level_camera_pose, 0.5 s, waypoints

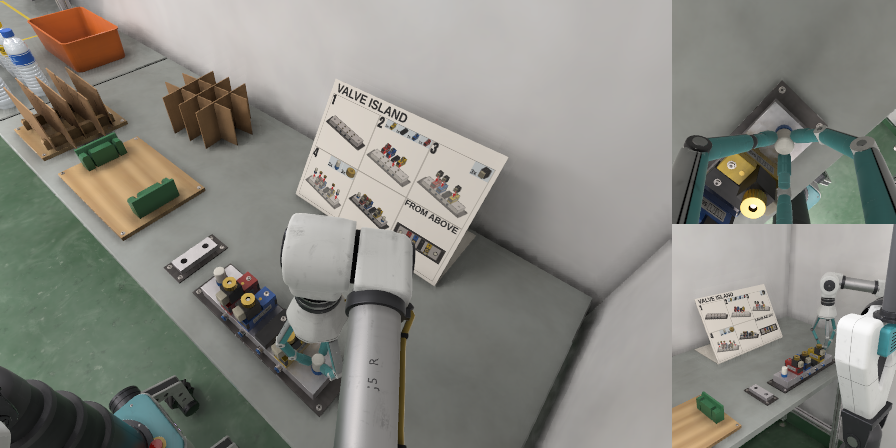R -14 621 247, -1 100 -1, -45 -2 -89, 17, tips 0 -15 199, 14 7 199, -13 8 199. Base. Camera 696, 2 75 66, 100 -2 0
R496655312499600499455498411017t500500500i500500500m500500500 B500500500

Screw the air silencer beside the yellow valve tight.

R496655312499600499449498414025t500496500i504503500m496502500 B499500500
